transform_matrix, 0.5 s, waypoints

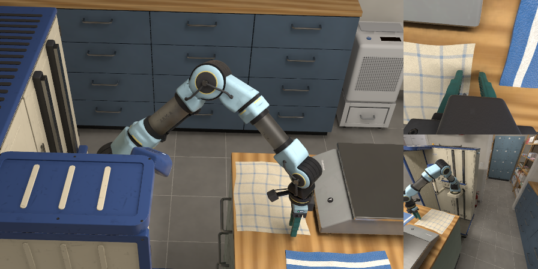R 35 -667 931, 0 0 -100, -100 1 0, 30. Camera -980 -383 2242, 73 0 -68, 2 -100 2
matrix: -0.012 -1.000 0.003 0.035 -1.000 0.012 0.003 -0.667 -0.003 -0.002 -1.000 0.931; gripper: 0.030

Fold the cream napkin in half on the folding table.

matrix: -0.021 -1.000 -0.001 0.041 -1.000 0.021 -0.007 -0.667 0.007 0.001 -1.000 0.919
